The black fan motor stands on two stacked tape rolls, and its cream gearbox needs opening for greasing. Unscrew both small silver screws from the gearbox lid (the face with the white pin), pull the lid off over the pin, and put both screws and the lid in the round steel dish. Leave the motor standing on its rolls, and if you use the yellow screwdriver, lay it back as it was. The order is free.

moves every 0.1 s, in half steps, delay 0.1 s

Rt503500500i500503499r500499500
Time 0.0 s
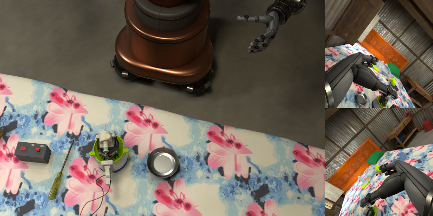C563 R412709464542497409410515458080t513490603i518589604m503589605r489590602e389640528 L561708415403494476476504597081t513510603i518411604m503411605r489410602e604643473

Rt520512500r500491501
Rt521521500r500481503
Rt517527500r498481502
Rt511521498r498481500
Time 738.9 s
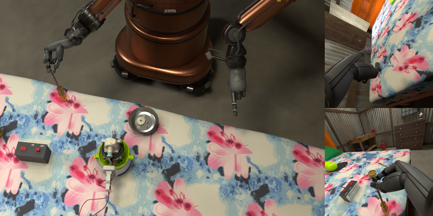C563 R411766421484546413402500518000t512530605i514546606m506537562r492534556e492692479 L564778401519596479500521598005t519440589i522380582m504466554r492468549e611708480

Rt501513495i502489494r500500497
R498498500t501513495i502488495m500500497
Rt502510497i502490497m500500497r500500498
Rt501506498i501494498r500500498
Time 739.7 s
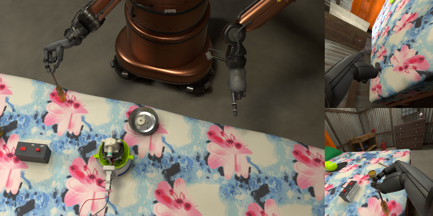C563 R411766421484546413402500518000t512532604i514546605m506537555r492534550e492692479 L564778401519596479500521598005t519440589i522380582m504466554r492468549e611708480

hold
hold
R500494502
R500488502
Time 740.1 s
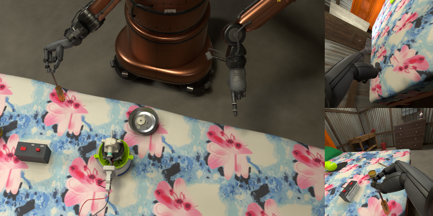C563 R411766421484546413402500518000t512532604i514546605m506537555r492535549e492692479 L564778401519596479500521598005t519440589i522380582m504466554r492468549e611708480

R500482500e504488504
R500480500e509488505
Rt502506498
Rt502508498i501493497
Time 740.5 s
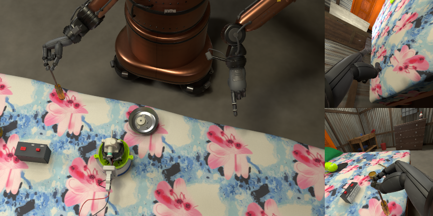C563 R411762421484546413402500518000t512532604i514546605m506537555r492535549e492690480 L564778401519596479500521598005t519440589i522380582m504466554r492468549e611708480

R500498500t502509498i501491497m500500499r500501499
Rt502510497i502490496m500501498r500501498
Rt502512496i502488496
R503498492i502487495
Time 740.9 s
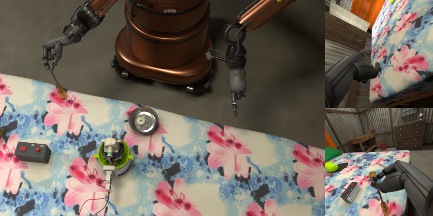C563 R411762421484546413402500518000t513532604i514545605m506538554r492536548e493690480 L564778401519596479500521598005t519440589i522380582m504466554r492468549e611708480

R506498481m500500499
R509498471498500500500
R513500465496500500500
R516500454
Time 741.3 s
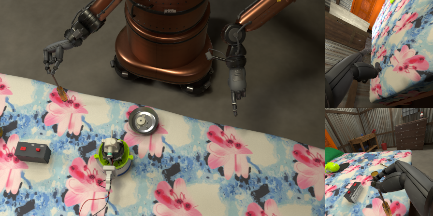C563 R412762416484545412402500518000t513533604i514545605m506538553r492536547e494691480 L564778401519596479500521598005t519440589i522380582m504466554r492468549e611708480

R519498444496500500500
R519498442
R519500442496500502500
R519500442496500502500t501510496
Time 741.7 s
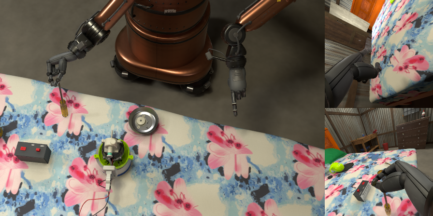C563 R416761404484543411402500518000t513534604i514542605m506538553r492536547e497698480 L564778401519596479500521598005t519440589i522380582m504466554r492468549e611708480

R498498502500500500500
R491498529
hold
hold
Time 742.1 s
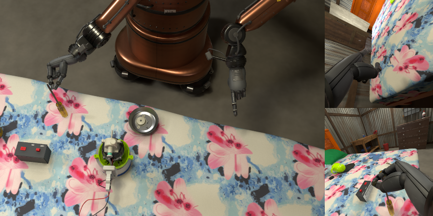C563 R417761403484542411402500518000t513535603i514542605m506538553r492536547e498701480 L564778401519596479500521598005t519440589i522380582m504466554r492468549e611708480

hold
R498488502
R498478502502500500500
R500478500508500499500
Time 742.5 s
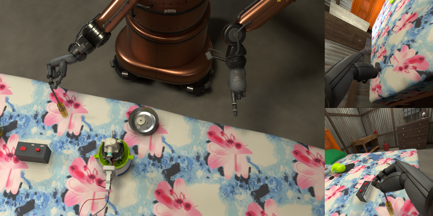C563 R417760403484543411402500518000t513535603i514542605m506538553r492536547e498700480 L564778401519596479500521598005t519440589i522380582m504466554r492468549e611708480

R498482500514500497500
R494484501524500496500
R492488501530500495500
R492492501534500493500
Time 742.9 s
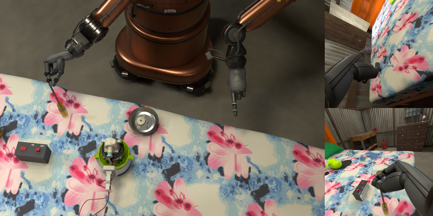C563 R416757403485555418402499518000t513535603i514542605m506538553r492536547e497695481 L564778401519596479500521598005t519440589i522380582m504466554r492468549e611708480

R492494501535500493500
R490492501535500493500
R490492501534500493500
R492494501534500493500
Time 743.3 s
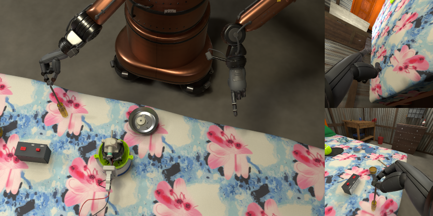C563 R414756404488575435402500518000t513535603i514542605m506538553r492536547e495693480 L564778401519596479500521598005t519440589i522380582m504466554r492468549e611708480

R492494501534500493500
R494496503522500496500
hold
hold
